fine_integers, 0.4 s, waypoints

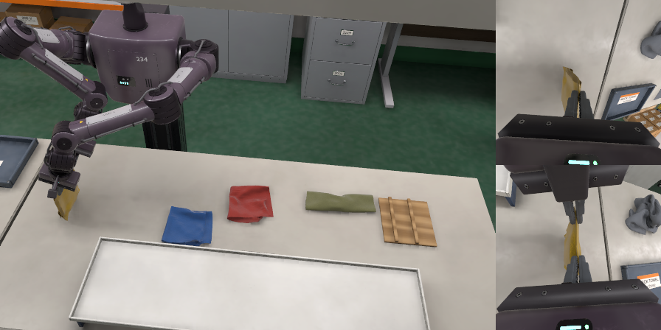R 379 -200 969, 49 -32 -81, 1 -93 37, 3. L 472 -202 966, -15 -37 -92, 1 -93 37, 4. Base. Camera 1401 468 2130, -69 -4 -72, -9 100 3
37871,-20025,96906,26835,1490,6966,314,47249,-20234,96635,27524,-245,-2154,392,0,0,0

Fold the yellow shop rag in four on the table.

37936,-20022,96811,26827,1483,6925,0,47279,-20250,96649,27340,-246,-2138,354,-6,87,5
